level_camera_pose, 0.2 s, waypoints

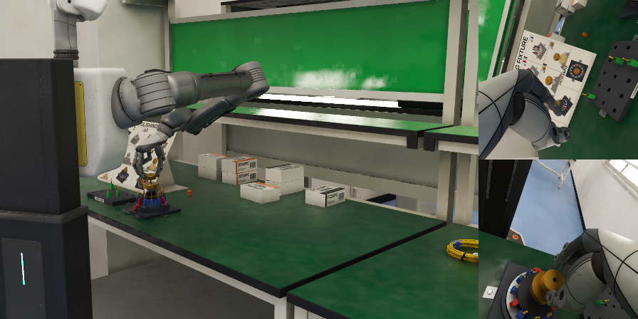R -310 379 1842, 1 100 -4, -91 0 -41, 31, tips 15 26 134, 25 74 135, 6 72 135, -11 46 60. L -608 335 2042, -13 86 49, -91 9 -40, 10, tips 15 -32 134, 17 -70 135, 7 -47 80, -11 -44 71. Base. Camera 515, 0 18 98, 100 0 0
R423595710501600496409500459031t500500500i500500500m500500500r500500500 L348584760487586549409509460010t500500500i500500500m500500500r500500500 B500500500

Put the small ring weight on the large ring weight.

R423596710501600497409500459016t498522494i499490498m500490497
